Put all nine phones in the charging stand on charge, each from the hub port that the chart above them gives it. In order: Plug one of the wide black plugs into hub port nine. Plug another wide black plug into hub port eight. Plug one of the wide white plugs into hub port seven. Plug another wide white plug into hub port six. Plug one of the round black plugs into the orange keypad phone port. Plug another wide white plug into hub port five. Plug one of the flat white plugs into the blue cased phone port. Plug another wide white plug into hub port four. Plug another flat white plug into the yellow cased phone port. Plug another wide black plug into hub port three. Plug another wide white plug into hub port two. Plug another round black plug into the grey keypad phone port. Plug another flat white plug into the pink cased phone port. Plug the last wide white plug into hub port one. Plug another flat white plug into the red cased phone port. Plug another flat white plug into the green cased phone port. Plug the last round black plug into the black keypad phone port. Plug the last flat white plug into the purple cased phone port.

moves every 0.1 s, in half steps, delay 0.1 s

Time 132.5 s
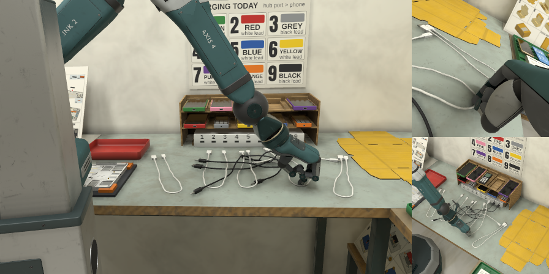C516 R555584442507596527597500476000t521544580i517549624m506544575e468465426

Ri500498500
R500500497
R500502494500502500500
R498500490i500499500
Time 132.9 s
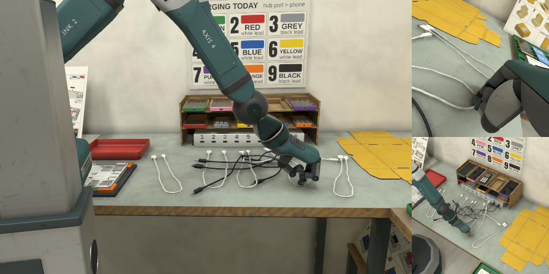C516 R555584442507596527597500476000t521544580i517548624m506544575e468465425

R498500487500502500500
R501500487500502500500
R500500489500502500500
R498500487500502500500i500501500
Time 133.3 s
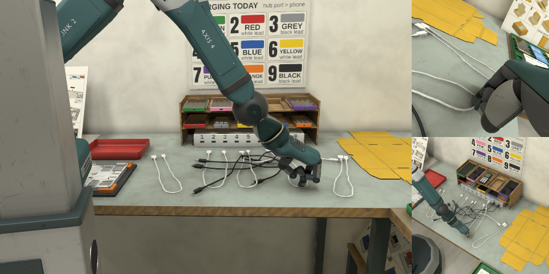C516 R555584439507596526597500474000t521544580i517547624m506544575e468465425

R498500487500502500500
R500500489500502500500
R500500489500502500500i500502501
R498500487500502500500i500502501
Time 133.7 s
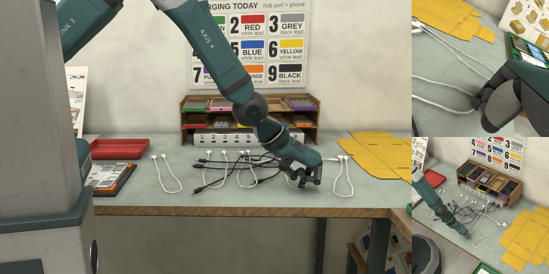C516 R554584437507596526596500473000t521544580i518546624m506544575e468465424

R498500487500502500500
R498500487500502500500
R498500487500502500500i499501500
R500500489500502500500
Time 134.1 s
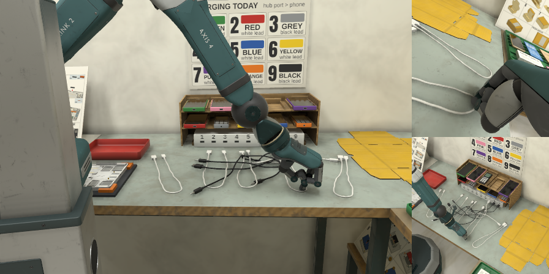C516 R554584434508596526596500471000t521544580i518547624m506544575e468465422

R500500489500502500500
R501500487500502500500
R500500486500502500500i500502501
R498500487500502500500
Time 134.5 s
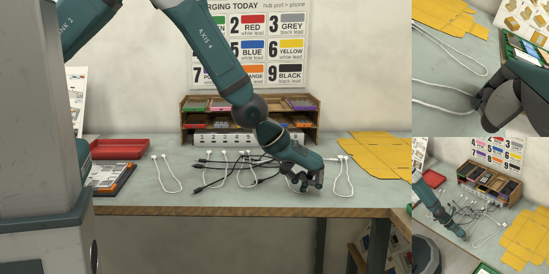C516 R554584431508596526595500469000t521544580i518546624m506544575e468465421

R500498489500502500500
R500500489500502500500
R501500487500504500500
R498500487
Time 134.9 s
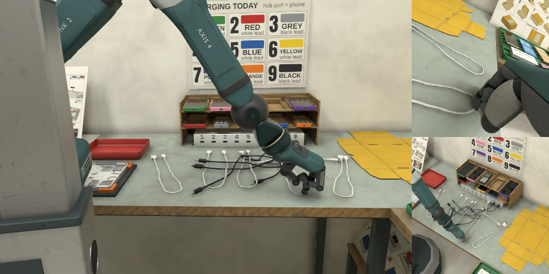C516 R554584429509596526595500468000t521544580i518547624m506544575e467464420

R498500487500502500500i499501500
R498500487500502500500
R498500487500502500500
R498500487500502500500
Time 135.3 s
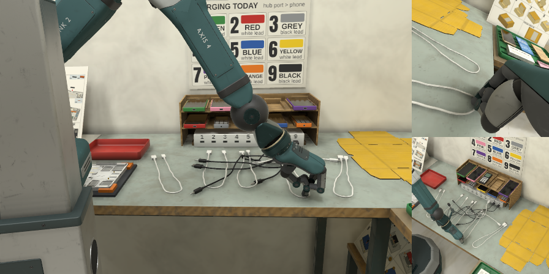C516 R553584426509596526594500466000t521544580i518546624m506544575e467464419

R500500489500502500500i500502501
R500500489500502500500
R498500487500502500500
R498500487500502500500
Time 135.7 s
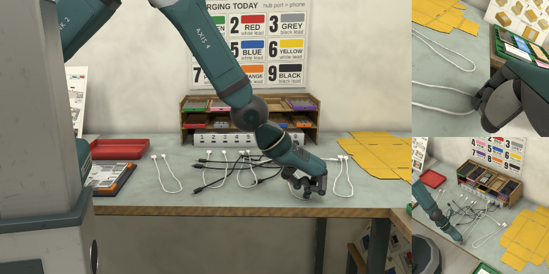C516 R553584424510596526593500464000t521544580i518547624m506544575e467464418

R498500487500502500500
R498500487500502500500
R498500487500502500500i499501500
R500500489500502500500
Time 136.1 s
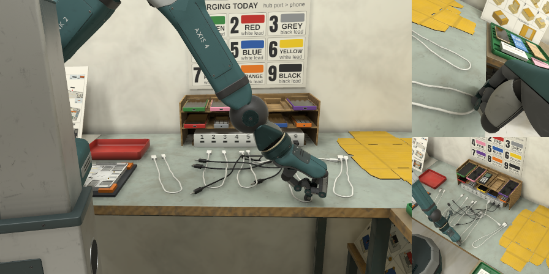C516 R553584421510596525593500463000t521544580i518548624m506544575e467464417

R498500490500502500500
hold
Ri500499500
Ri500499500
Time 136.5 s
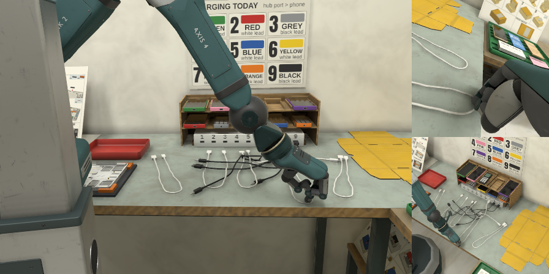C516 R553584420511596525592500462000t521544580i517548624m506544575e467464417

Ri499500500
R501500499
R500498494499500501500
R501498490i500501500
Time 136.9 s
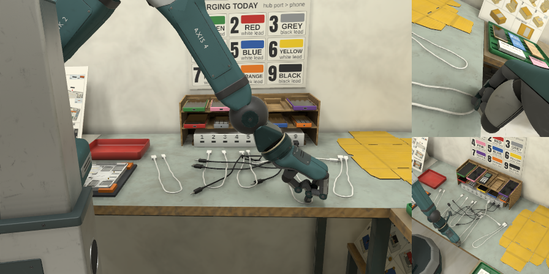C516 R553584420511596525592500462000t521544580i517547624m506544575e467464417

R500498489497498500500
R500500489496498502500
R500500489496498502500i500502501
R501500487496498502500i500502501
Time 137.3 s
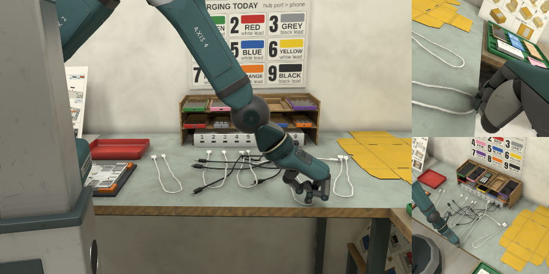C516 R553584417509597523593500463000t521544580i518545624m506544575e467464416

R502500489496498502500
R501500490496496502500
R501502490496496502500i499501500
R501502490494496503500
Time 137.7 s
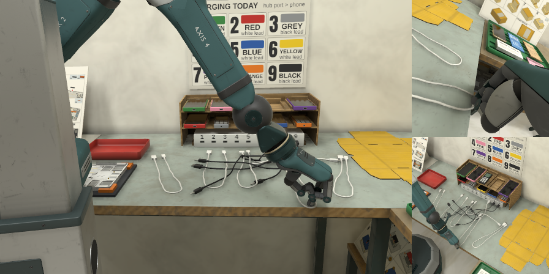C516 R553584415507598520594500465000t521544580i518547624m506544575e467464415

R500504492493494502500
R500506492493492502500
R500508492493492502500
R500508492493492502500i499503501
